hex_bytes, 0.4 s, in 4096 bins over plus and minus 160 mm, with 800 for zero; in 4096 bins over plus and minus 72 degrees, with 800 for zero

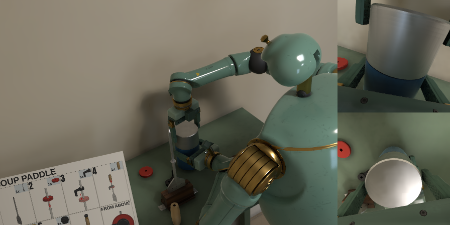R -49 1069 1339, 0 100 0, 77 0 64, 102. L -53 1146 1343, -69 8 72, 72 0 69, 91. Base. Camera 1223, -6 59 81, 99 10 0

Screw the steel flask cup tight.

8017FE7FC7FD7FF7E6203800800800800800800587800800800
